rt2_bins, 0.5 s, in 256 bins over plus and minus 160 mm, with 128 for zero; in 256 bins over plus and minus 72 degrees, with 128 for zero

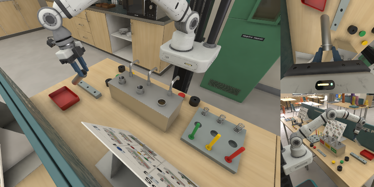R 689 -204 221, -9 19 -98, -91 -41 1, 32. Base. Camera 903 322 556, -55 -46 -70, -63 78 -2

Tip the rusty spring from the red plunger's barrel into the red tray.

0 162 63 81 101 116 126 255 128 128 128
